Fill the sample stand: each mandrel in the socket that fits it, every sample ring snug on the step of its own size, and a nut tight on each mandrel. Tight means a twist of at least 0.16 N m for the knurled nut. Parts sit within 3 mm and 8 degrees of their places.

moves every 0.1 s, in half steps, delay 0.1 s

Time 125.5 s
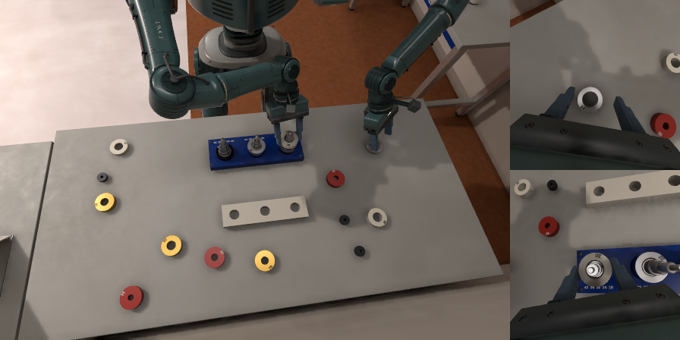C567 R531686348514587452404500472054e460618339 L607690351537586466431501427072e632605419

R500508500
R500508500
R500510500e504498500
R500508500
hold
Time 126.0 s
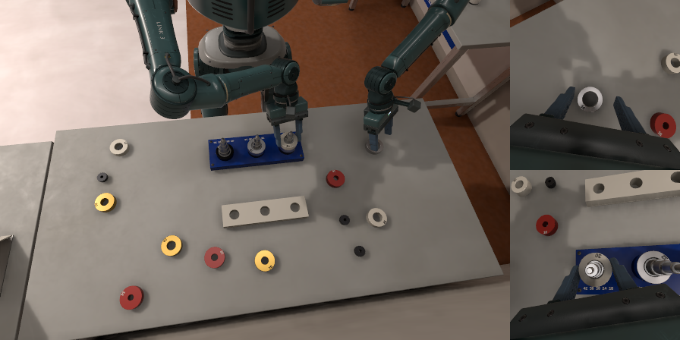C567 R531688348514587452404500471054e461618339 L607690351537586466431500427072e632605419

R500500500500500500500
hold
hold
hold
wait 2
R500500500502500500517 L502512502
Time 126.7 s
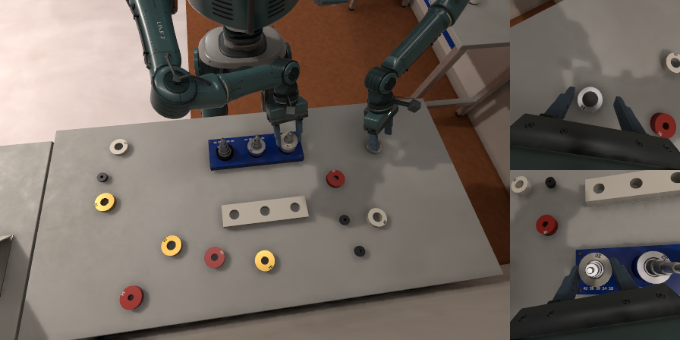C567 R531688348514587452404500471054e461618339 L607690351537586466431500427072e632605419

L503526504
L503538506
R500498500 L503542504
R500482500 L502538502
R498464500 L500528502500500500472
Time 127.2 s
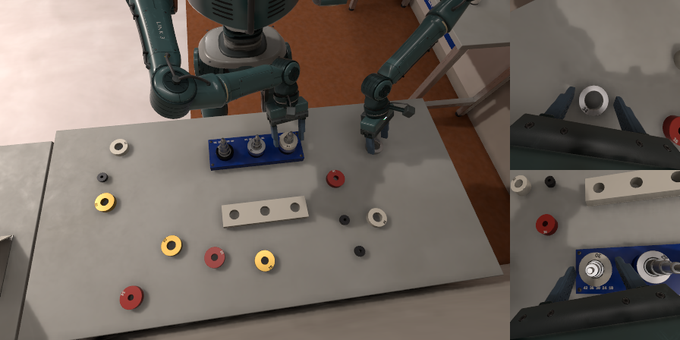C567 R531686348514587453404500471071e460617339 L608699352537586466431501427072e631608415

R498444500 L498514500
R500432500 L500504500
R500440500
R500460500
R500480500
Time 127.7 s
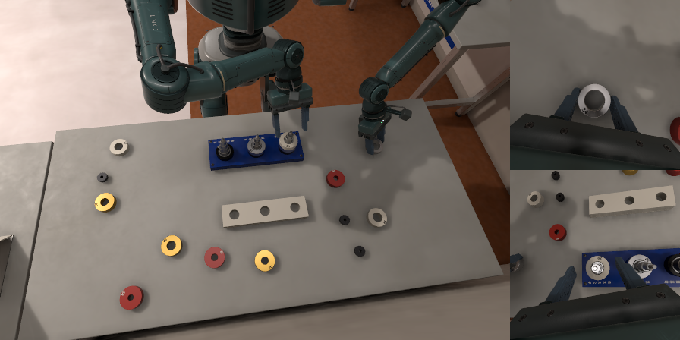C567 R530671349514587453404500471071e459610338 L608701352537586466431501427054e631608414

R500494500
hold
hold
R484498486498504500500 L496480498500506500500
R463496471500510500500 L487460494500512500500
R439496454500514500500 L461448489500516500500
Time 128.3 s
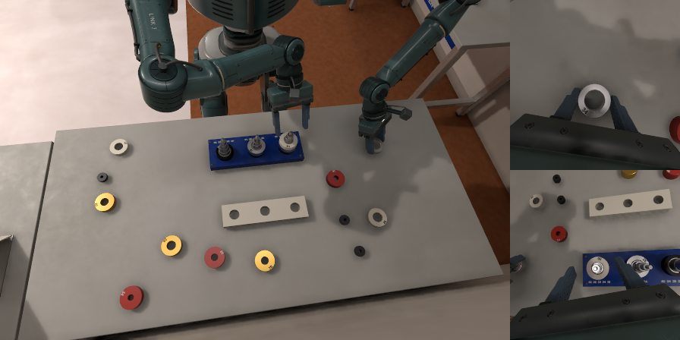C567 R528670346513587452404500474071e455609337 L607698352536586465429500430054e631607417

R422494442500518500500e419482488 L437444484500516500500
R411494439500522500500 L420446480500516500500
R406494440500524500500 L410450477500518500500
R404496442500526500500 L406454477500518500500
R402498446500526500500 L406456477500518500500
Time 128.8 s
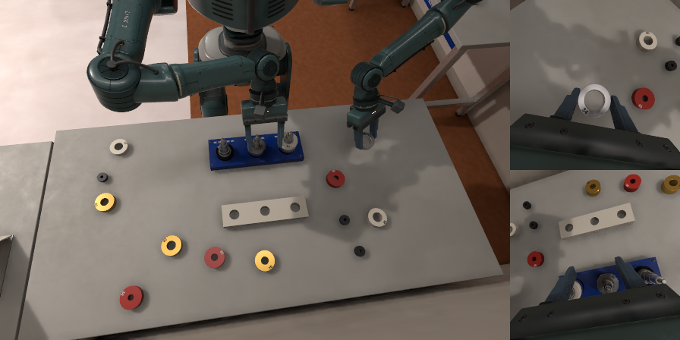C567 R505669331504587451400500493071e431606336 L587684347529587460419500442054e629606405

R399498452500528500500e413488518 L406458477500518500500
R397500455500530502500e415488522 L406460479500518500500
R394502461500530502500e416494528 L406462481500518500500
R393504469500530502500e420494533 L403464482500520500500
R390506477500532500500e423496539 L399468484500520500500
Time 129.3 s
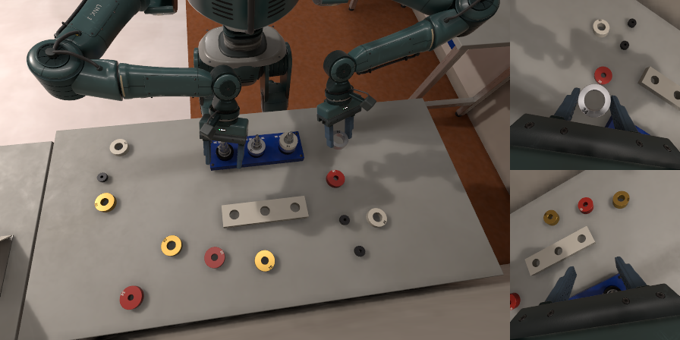C567 R476669319490587452402500520071e407604343 L561672341522586455410501457054e618603381

R389508487500536500500 L399472488500520502500
R387512499500536502500 L398476490500520502500
R388516511500536502500 L398480494500520500500e420494430
R392520525500538500500 L396484498500520500500e415492437
R395524536500538500500 L393488499500520500500e412498443
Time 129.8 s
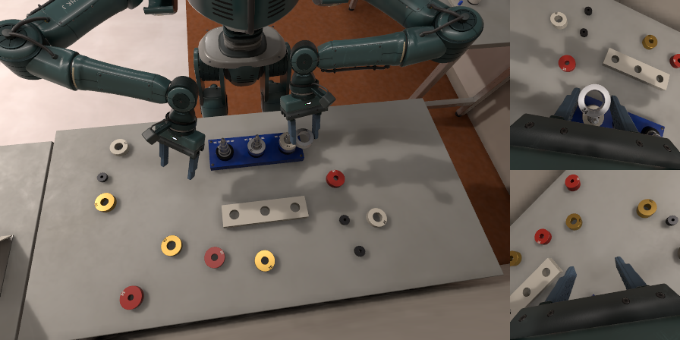C567 R446672319475587457414500551071e387605357 L532666339513586452403501475054e597602361

R402526547500534502500 L395494501500520502500e409504451
R407526555500532502500 L395496505500520502500e408504459
R408526559500530500500 L394498507500518502500e407506469
R408528559500528500500 L394500507500518500500e409506473
R408528557500524500500 L394502507500518500500e406506481
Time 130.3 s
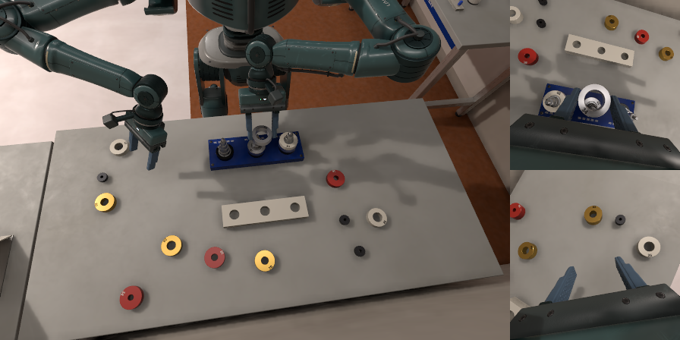C567 R419679333463587467434501575071e372607378 L503664340504587450400500492054e571603350

R410528560502524500500 L400508508500516500500
R415530556502524500500 L421522507500514502500
R425534551500522500500 L445536503500512502500
R447530536500516502500 L476548501500508502500
R472526519500512502500 L494554501
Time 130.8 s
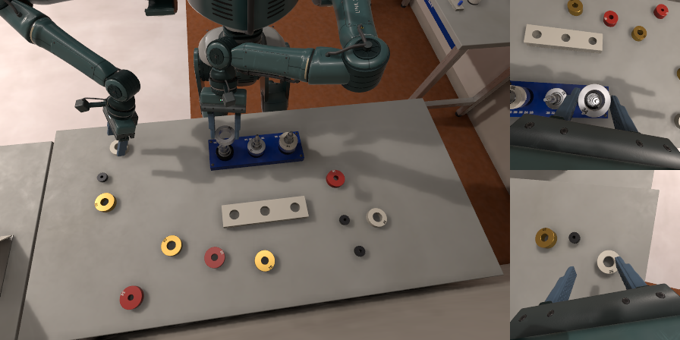C567 R397688349457587476452500588071e364606399 L481670342498587450400500505054e554608349

R489514507 L500558500
R498504502 L500556500
L502546502
R500500500 L502532502
L500516500
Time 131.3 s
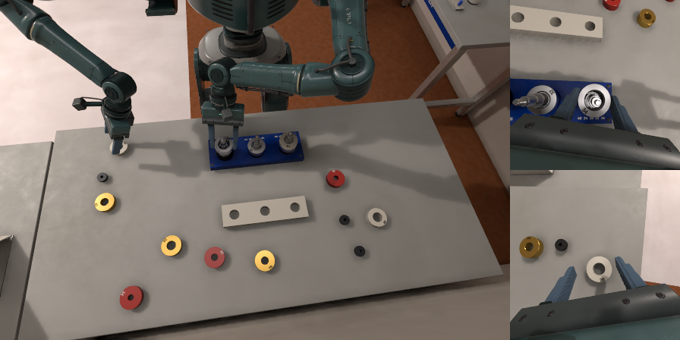C567 R394690350455587478455500589071e364606399 L481684342497586450400500506054e553616350

L500504500
hold
hold
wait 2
L500500502
L498502502
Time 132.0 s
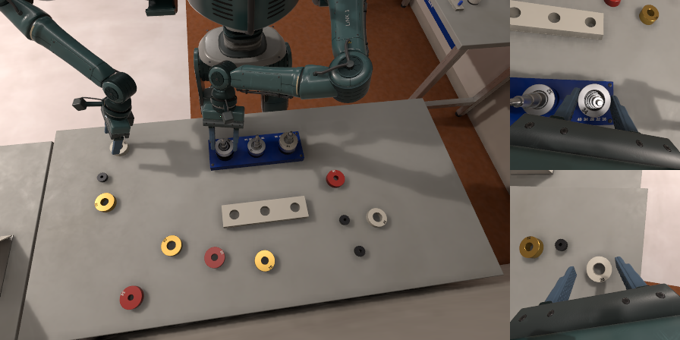C567 R394690350455587478455500589071e364606399 L481686342497586450400500506054e553616350

L498506502
L500510502
L500510502
L500510500
L500512500
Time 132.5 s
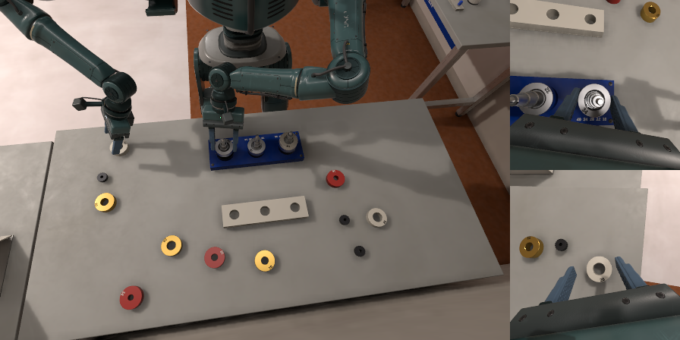C567 R394690350455587478455500589071e364606399 L481688342497586450400500506054e553618350

L500512500e494500501
L500510500
L500510500
L500512502
L500510500
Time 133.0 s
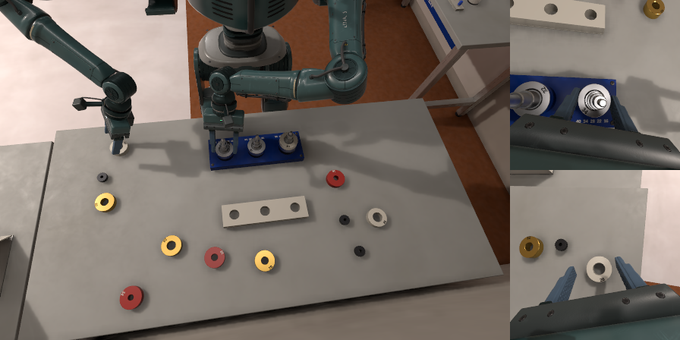C567 R394690350455587478455500589071e364606399 L481691342497586450400500506054e552618350

hold
L500500500500500500500
hold
hold
hold
hold
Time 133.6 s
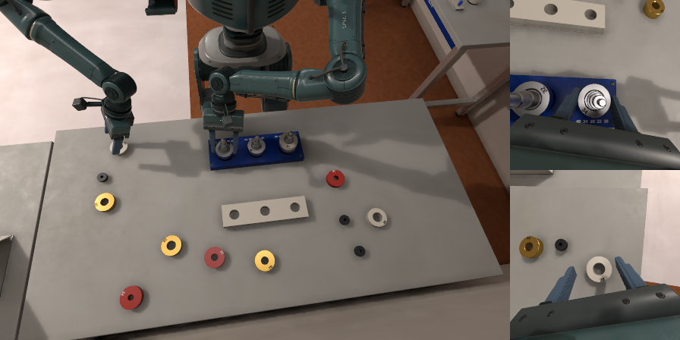C567 R394690350455587478455500589071e364606399 L481691342497586449400500506054e552619350

hold
R500512502 L500500500502500500517
R500526504
R500538504
R500544504 L500496500
R500538502 L500480500
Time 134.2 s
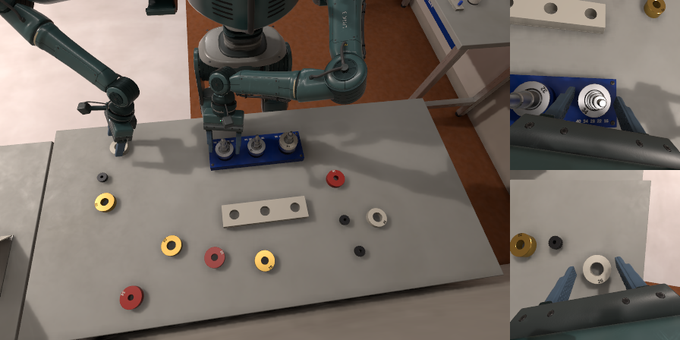C567 R394698351455586477455500589071e365607395 L481690342497587450400500506071e552619350

R502528502500500500472 L500456500
R502514500 L500432500
L500418498
R500500500 L500430498
L500452500
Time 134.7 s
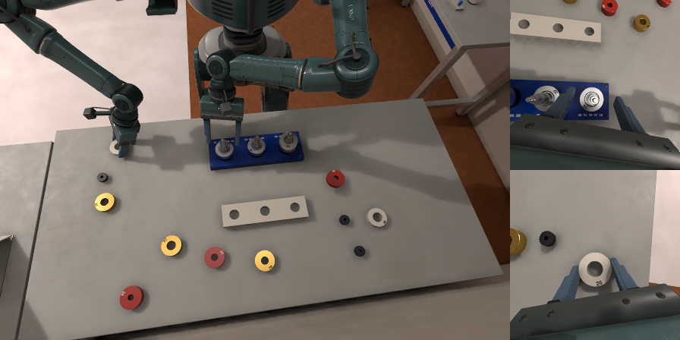C567 R394701351455586477455500589054e366609392 L481674342497587450400500506071e554610349

L500476500
hold
hold
L500500500
R500496500 L502500498
R500484498500494500500 L517498492
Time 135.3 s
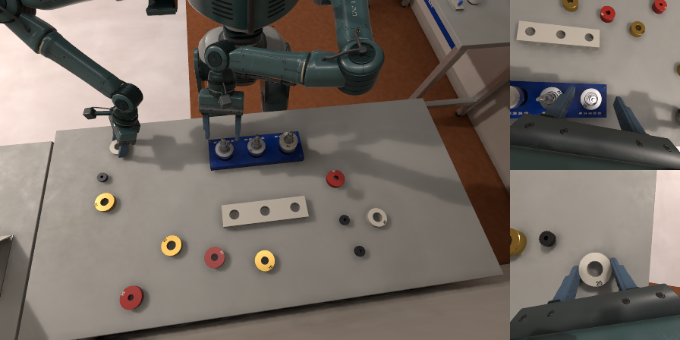C567 R394701351455586477455500589054e366609392 L481670342497587450400500506071e555608349

R507470493500488500500 L536496484498498500500
R528454481500480500500 L560494473498496500500e560486503
R550446470500476500500 L579494463500494500500e582478508
R567448460500476500500 L590494458500494500500
R578452455500478500500e520502436 L594494459500492500500
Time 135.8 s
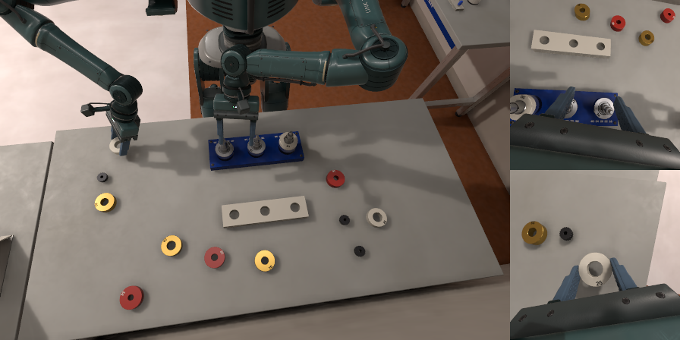C567 R402691346460587471442500581054e366608392 L496669335499586450400500503071e573604351

R582456451500476500500 L594494457500492500500
R582460452500474500500 L594498457500494500500
R584460452500474500500 L594500459500494500500
R584460452500476500500 L594500457500492500500
R586462456500476500500e545488427 L594502457500492500500e565486544
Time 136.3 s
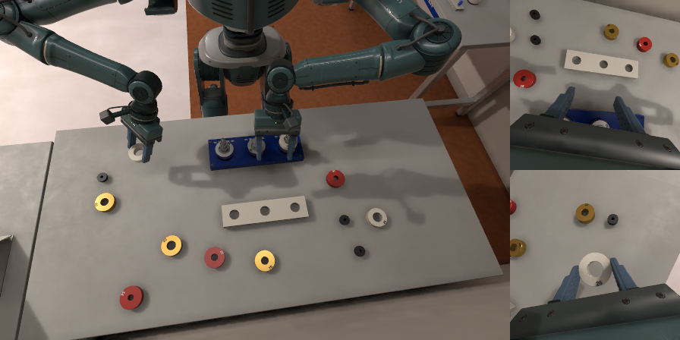C567 R425679333467587462424500565054e376608371 L522668324502587450400500496071e596602361

R589464462500474500500 L594506457500492498500
R594464471498472500500 L592508457500492498500
R597466477498472500500 L594510457500490500500
R600470488500470500500e566488439 L594514457500490500500
R601474500500468498500e565486447 L592518459500490500500
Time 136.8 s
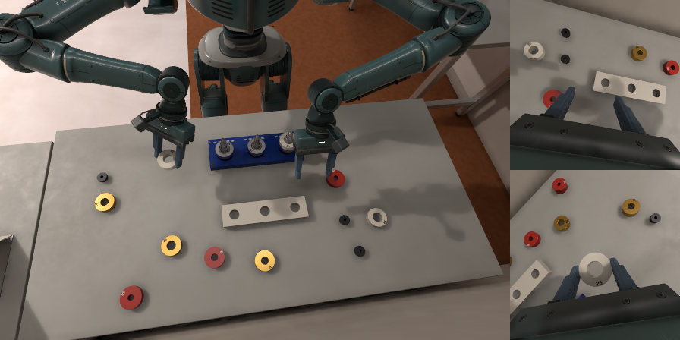C567 R450669324478586455410500544054e392605353 L548670311506587451401500488071e611601373

R601480512500468498500e568494452 L592522459500490500500
R600486524500470500500e576498453 L592524459498490500500
R596492536500470500500e582498457 L590530458498490500500
R593496543500472500500 L590532458500490500500e510506513
R591498551500474498500 L589534460500492500500
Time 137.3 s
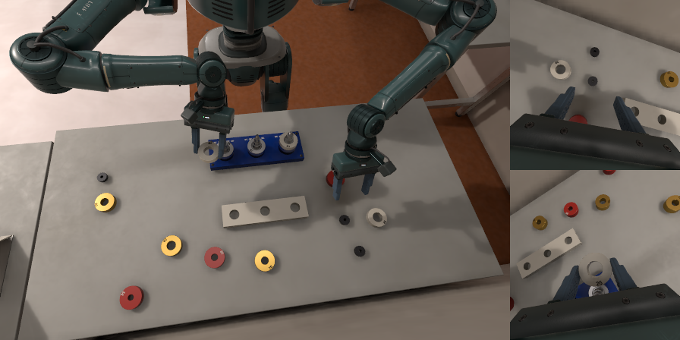C567 R478665330492586451401500516054e413604340 L573677300511587451402500479071e616604379

R590500553500474498500 L587532460498494500500
R590506555500476500500 L583538464500494498500
R585510550500478500500 L575538467500494500500
R564522538502482498500 L551536476500494500500
R539536525500486498500 L528528487
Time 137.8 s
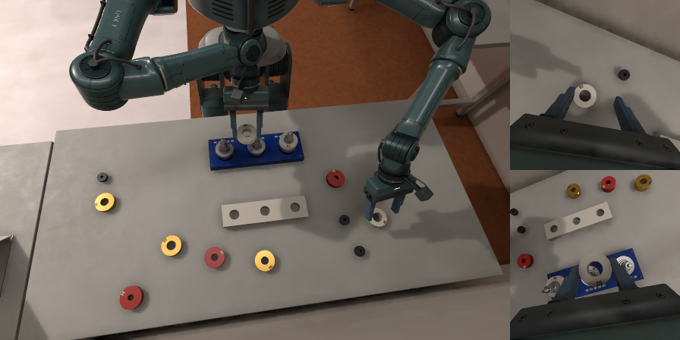C567 R502667343503586450400500494054e437608335 L596687290513587452404500473071e616609379

R519552512500492500500 L509514493
R506562503500496500500
R500554500 L500500500500498500500
R498540500
R500522500
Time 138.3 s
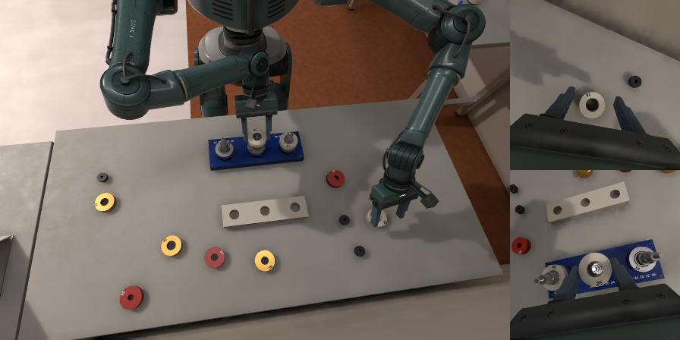C567 R505680346506586450401500488054e439616336 L598690288514587452404500471071e615610379

hold
hold
hold
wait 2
R500502500e502492498
R500504500e504496500
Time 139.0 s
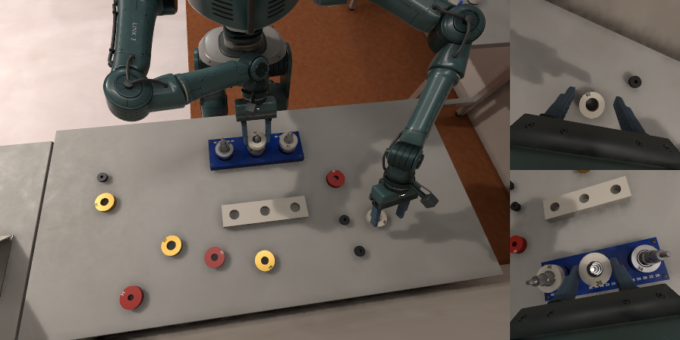C567 R506682346506587450401500488054e440616336 L598690288515587452404500471071e615610379

R502508500
R500510500
R500510500
R500512500
R500512500
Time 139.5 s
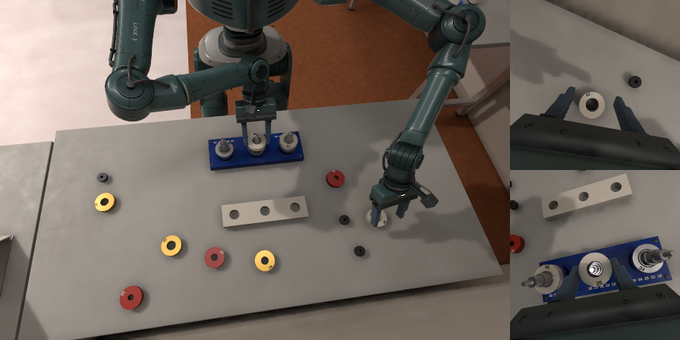C567 R506685346506586450401500488054e440618337 L598690288515587452404500471071e615609378

R500510500
R500510500
R500512500
R500512500
R500508500
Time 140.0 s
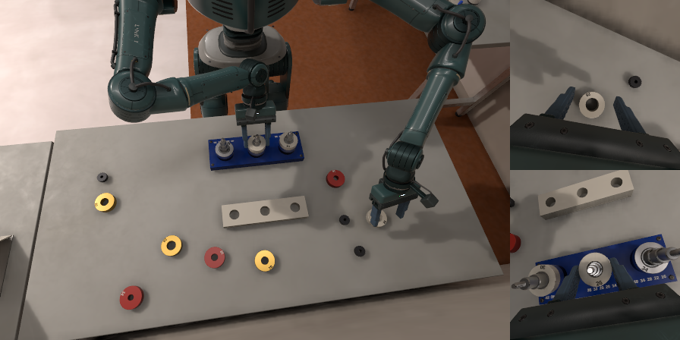C567 R506688346506586450401500488054e440619337 L598690288515587452404500471071e615609378

hold
R500500500
hold
hold
hold
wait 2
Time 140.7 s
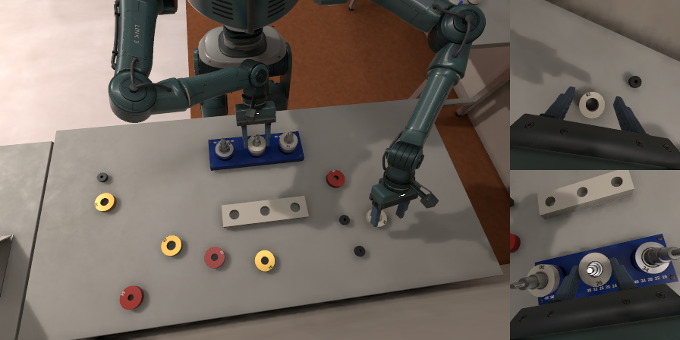C567 R506688346506586450401500488054e440619337 L598690288515587452404500471071e615609379

R500500500500500500517 L500502500
L497512506
L495524511
L494536513
R500498500 L495542511
R500482500 L497538506
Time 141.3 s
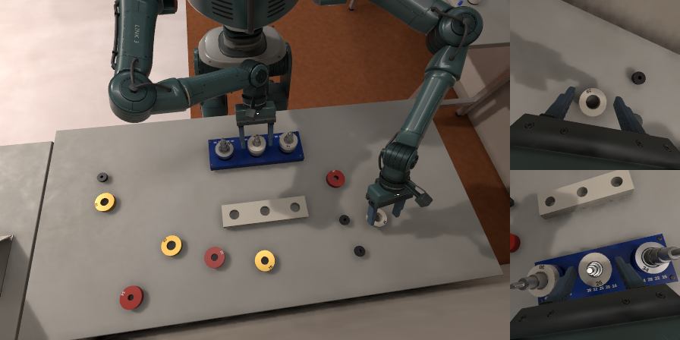C567 R506688346506586450401500488071e440619337 L597696291514587452404500471071e615613379

R500464500 L500530502500500500473
R500444500 L498516500
R500432500
R500442500
R500460500
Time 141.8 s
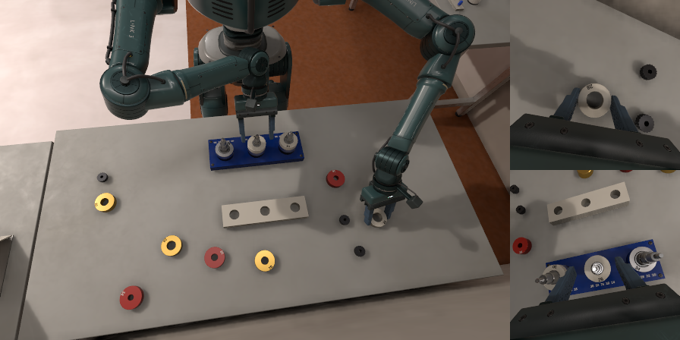C567 R506674346506586450401500488071e439612336 L596701291515587452404500471054e614615378

R500480500
hold
hold
R500502480500498500500 L498482502500502500500
R499506458500496500500e476484499 L489464507500504500500
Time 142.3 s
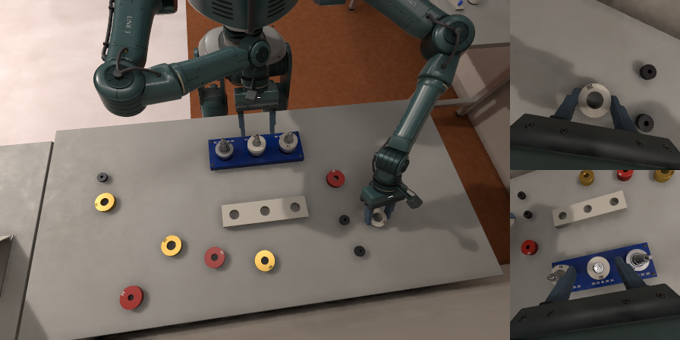C567 R506671345506587450401500488071e438611336 L596701291514587452404500472054e614614378

R498510431500494500500 L462454516500506500500
R498514413500492500500 L434456526500508500500e507474505
R498516401500490500500 L417462534500508500500
R496516397500490498500 L413470540500506500500
R498516397500490498500 L410476542500506500500
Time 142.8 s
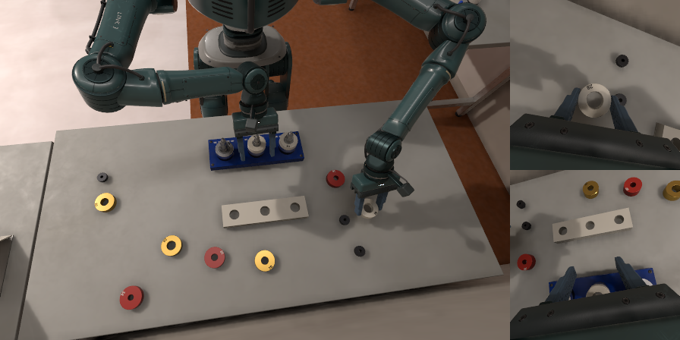C567 R505674323509587451402500481071e428608336 L581690298512587451403500477054e616609380

R498516397498488500500e486498502 L409476539500508500500e490492485
R499516395498486500500e494498501 L407476539502508500500e483490476
R499516395500486498500e498502500 L409478539502508500500e477494473
R498518397500486498500e506506499 L409478539500508502500e471498470
R500518397498486500500 L408476541500508502500
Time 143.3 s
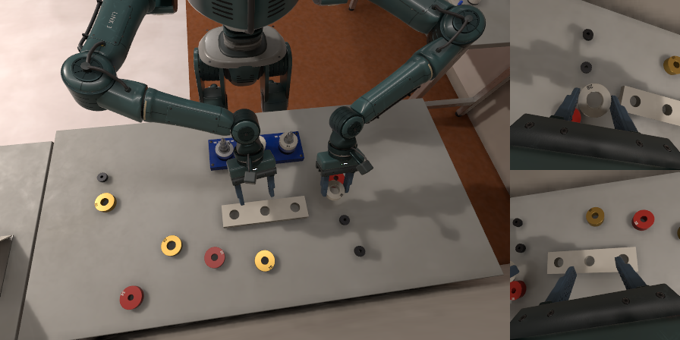C567 R504679295515587453405500470071e427609337 L556683309508587451401501484054e611608373

R500516397498486500500 L408476541500508500500
R500518399500488498500 L409478539500508500500
R500522403500488498500 L409478539502508500500e449498458
R500524413498490500500 L410478542502508500500e443494457
R501526438498492500500 L411476540500506500500e439500458
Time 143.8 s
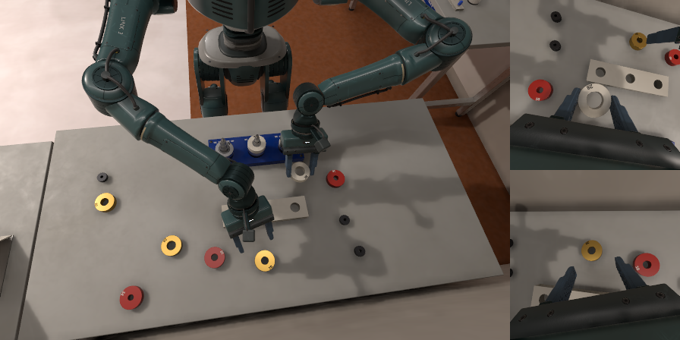C567 R503684267521587455409500459071e437615336 L531677320504587450400500492054e598608362

R500524464498494500500 L409476539500506500500e432502460
R502516486 L408478541500508500500e424498461
L408478541500508500500
L409476539500508500500
R500498498 L409476539500508500500
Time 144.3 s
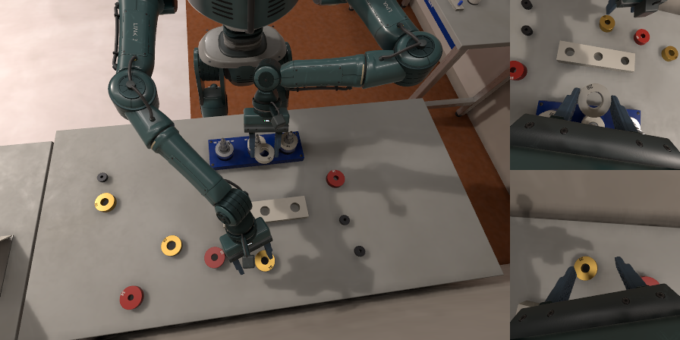C567 R503688260522587455410500455071e442618337 L505670332501587450400501499054e577608352

L411482540502508500500
L413486538500506502500
L430504532500506502500
L449524522500506500500e448512498
L474548511e468522502
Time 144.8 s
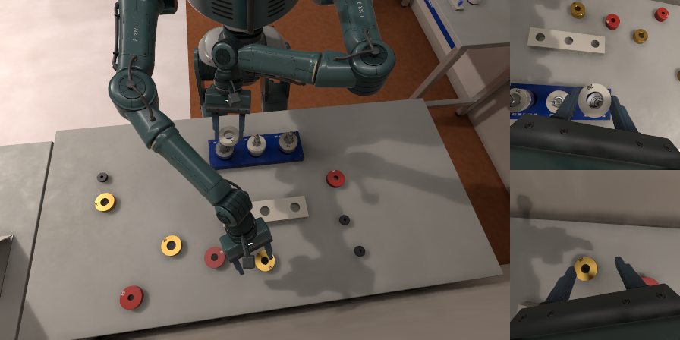C567 R503688260522586455410500456071e442618337 L484667341498587450400500504054e559610349

L492560503e485530504
L500556500e498528504
L502542500
L500522500
L500506502
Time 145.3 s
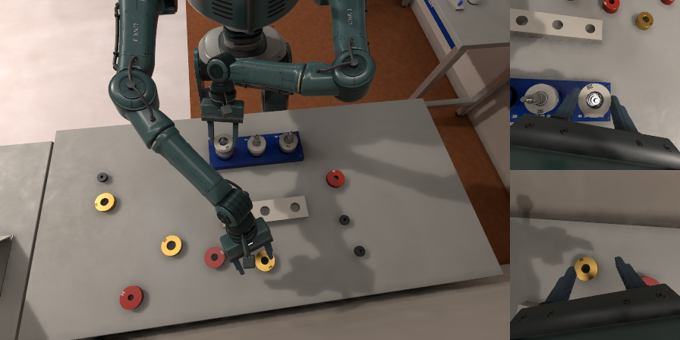C567 R503688260522586455410500456071e442618337 L481681343497587450400500506054e554616350

hold
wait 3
L500500500
L500504500
L500508500
L498508502
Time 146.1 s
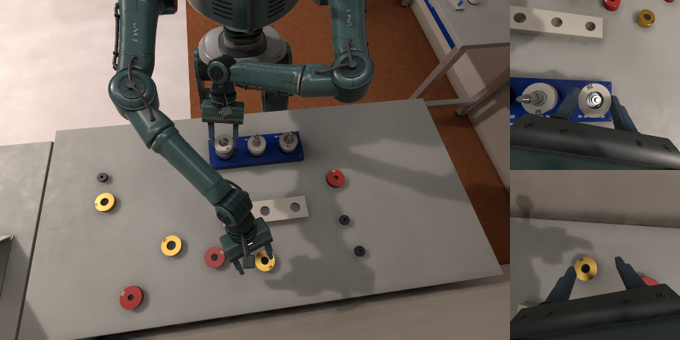C567 R503688260522586455410500456071e442618337 L481682343497587450400500506054e554617350

L500510502
L500510500
L500510500
L500512500
L502514502
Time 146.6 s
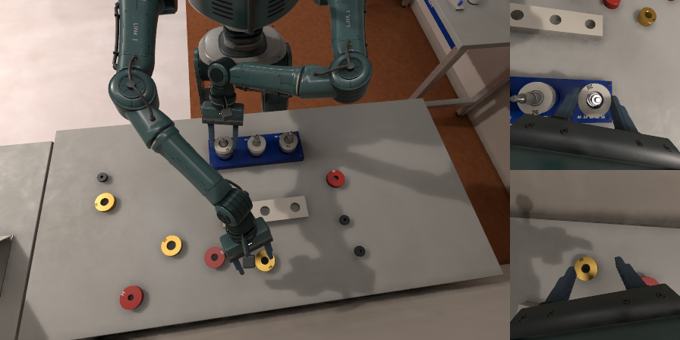C567 R503688260522586455410500456071e442618337 L481685343497586450400500506054e554618350

L500510500
L500510500
L500508500
L500508500
L500508500
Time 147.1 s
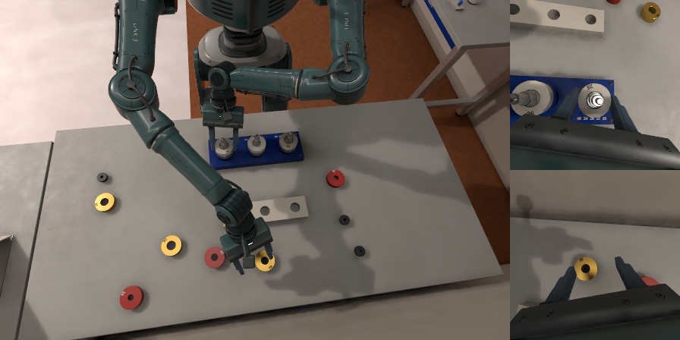C567 R503688260522587455410500456071e442618337 L481687343497586450400500506054e553620351

hold
hold
L500500500
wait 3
R520494502 L500500500500500500512
R538494505 L500498500500500500518
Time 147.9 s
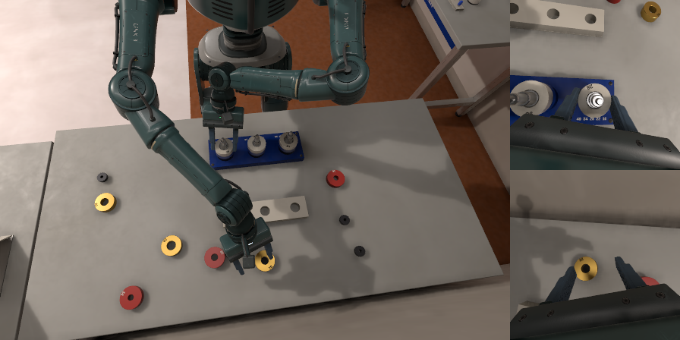C567 R504688260522587455410500456071e443618337 L481687343497586450400500506054e553620351

R537506507502498500500 L502482500
R524518505 L504460500500498500500
R512516501 L511432495500496500500
L524412489500496500500
L547416479500494500500
